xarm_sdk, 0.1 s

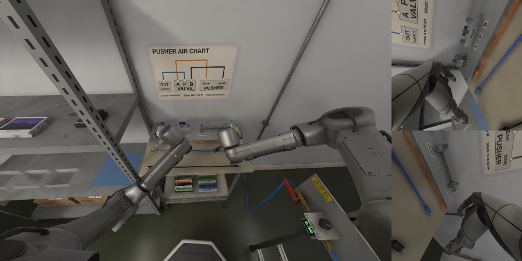R 624 -216 113, 6 -64 -77, 100 10 0, 61, tips 10 -2 134, 16 103 136, 7 47 80, -11 43 71. L 603 252 114, -6 64 -77, -99 -10 0, 61, tips 10 2 134, 16 -103 136, 6 -47 80, -11 -43 72. Base. Head 3 44. Camera 138 4 672, 72 4 -70, 5 -100 0
right.set_servo_cartesian([624.1, -215.5, 112.9, -179.9, 39.9, 95.5])
right.set_gripper_position(497)
right.move_thumb(10.0, -1.9, 134.2)
right.move_index(16.2, 102.7, 136.1)
right.move_middle(6.6, 47.1, 80.1)
right.move_ring(-11.0, 43.4, 71.2)
left.set_servo_cartesian([603.4, 252.1, 114.1, -179.9, 40.0, -84.2])
left.set_gripper_position(496)
left.move_thumb(10.0, 1.8, 134.1)
left.move_index(16.5, -102.8, 136.0)
left.move_middle(6.5, -47.1, 80.3)
left.move_ring(-11.0, -43.2, 71.7)
base.move(0.0, 0.0, 0.0)
head.move(3.1, 44.0)

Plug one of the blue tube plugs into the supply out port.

right.set_servo_cartesian([627.9, -210.6, 99.8, -179.8, 39.9, 95.1])
right.set_gripper_position(392)
right.move_thumb(12.0, 8.1, 133.2)
right.move_index(16.2, 93.7, 135.1)
right.move_middle(6.3, 47.0, 80.0)
right.move_ring(-11.0, 43.4, 71.1)
left.set_servo_cartesian([608.3, 258.0, 100.2, -180.0, 40.0, -84.7])
left.set_gripper_position(394)
left.move_thumb(12.0, -8.2, 134.1)
left.move_index(16.5, -93.8, 136.0)
left.move_middle(6.3, -46.9, 79.9)
left.move_ring(-11.0, -43.2, 71.6)
base.move(0.1, 0.0, 0.0)
